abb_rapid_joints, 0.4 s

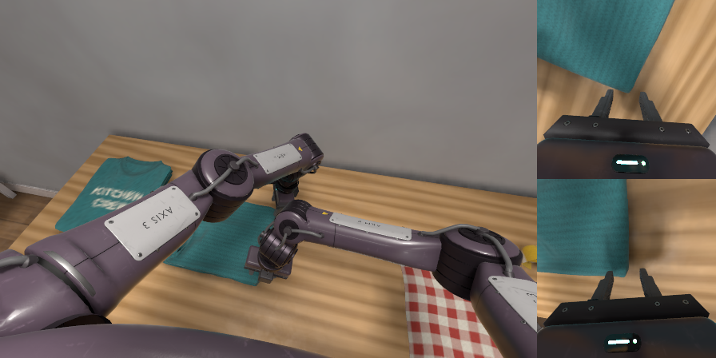R joints 56 10 -96 86 -63 -28 156, 348 79 883, 0 20 -98, 1 -98 -20, 47. L joints 70 -13 -124 19 -69 10 60, 575 80 881, 0 20 -98, 95 31 6, 47. Torso joints 891. Base. Head 12 52. Camera 131 15 1595, 61 12 -79, 20 -98 0
T_ROB_R: MoveAbsJ [56.4,10.3,-95.8,86.2,-62.6,-28.3,156.4], vmax, fine, tool0;
T_ROB_R: g_MoveTo 46.8;
T_ROB_L: MoveAbsJ [70.3,-13.3,-123.6,19.4,-68.8,10.3,59.7], vmax, fine, tool0;
T_ROB_L: g_MoveTo 46.6;
Set_torso [890.5];
Set_base [0.0,0.0,0.0];
Set_head [11.6,51.5];

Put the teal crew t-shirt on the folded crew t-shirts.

T_ROB_R: MoveAbsJ [56.5,10.3,-95.8,86.3,-62.7,-28.3,156.4], vmax, fine, tool0;
T_ROB_L: MoveAbsJ [70.3,-13.6,-124.3,19.0,-68.7,11.0,12.3], vmax, fine, tool0;
Set_base [0.0,0.2,0.0];
